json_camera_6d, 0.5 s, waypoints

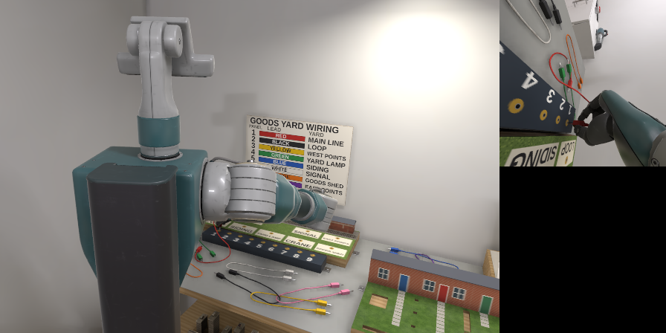R -102 199 1374, -53 51 68, -74 11 -66, 0, tips 16 36 124, 16 58 126, 7 45 63, -10 43 56, -22 42 51. Camera 675, 2 -95 -30
{"arm": {"position": [-0.102, 0.199, 1.374], "rotation": [0.413, 0.853, -0.319, -0.739, 0.109, -0.664], "gripper": 0.000, "thumb": [0.016, 0.036, 0.124], "index": [0.016, 0.058, 0.126], "middle": [0.007, 0.045, 0.063], "ring": [-0.010, 0.043, 0.056], "little": [-0.022, 0.042, 0.051]}}

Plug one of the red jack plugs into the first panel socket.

{"arm": {"position": [-0.108, 0.203, 1.378], "rotation": [0.412, 0.853, -0.321, -0.739, 0.106, -0.666], "gripper": 0.000, "thumb": [0.017, 0.048, 0.121], "index": [0.018, 0.048, 0.123], "middle": [0.007, 0.045, 0.063], "ring": [-0.010, 0.043, 0.056], "little": [-0.022, 0.042, 0.051]}}
